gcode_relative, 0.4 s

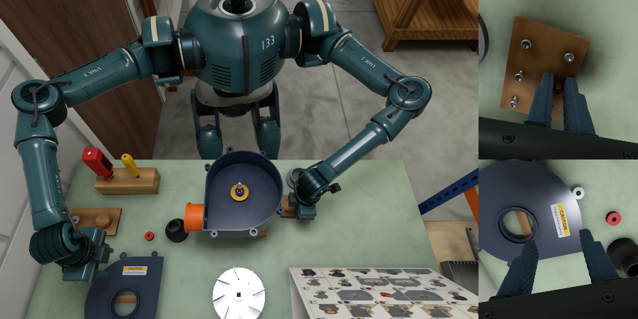R 531 -430 922, 0 0 -100, -98 19 0, 46. L 451 117 797, 0 0 -100, 98 -18 0, 12. Base. Camera 704 -116 1635, -49 8 -87, 18 98 -1

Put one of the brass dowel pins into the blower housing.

T2 G91 G1 X0.1 Y0.1 Z1.9 A0.0 B0.0 C0.0 S0.0
